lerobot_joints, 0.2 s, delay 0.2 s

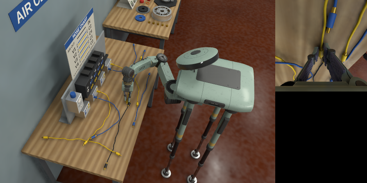R joints 68 91 -70 131 111 -95 -38, 559 27 22, -5 20 -98, -97 -24 0, 15. Torso joints 579. Base. Camera 216 1169 1528, 15 -63 -76, -96 -28 4
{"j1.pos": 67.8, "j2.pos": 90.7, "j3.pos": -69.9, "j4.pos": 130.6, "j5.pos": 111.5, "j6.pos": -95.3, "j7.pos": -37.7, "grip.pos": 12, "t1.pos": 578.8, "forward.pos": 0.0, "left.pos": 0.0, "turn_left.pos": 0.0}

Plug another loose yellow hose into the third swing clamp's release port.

{"j1.pos": 68.8, "j2.pos": 94.8, "j3.pos": -65.3, "j4.pos": 126.7, "j5.pos": 115.8, "j6.pos": -96.5, "j7.pos": -32.7, "grip.pos": 0, "t1.pos": 579.2, "forward.pos": 0.2, "left.pos": 0.0, "turn_left.pos": 0.0}
